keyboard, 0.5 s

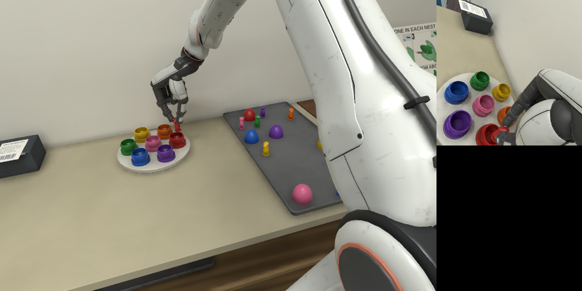R -161 403 794, 2 100 -1, -88 2 48, 1, tips 22 49 177, 23 80 178, 9 63 95, -15 59 84, -31 57 76. Base. Camera 521, -3 55 84, 100 6 0

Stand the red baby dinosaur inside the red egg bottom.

> a6 f43 w2 x1
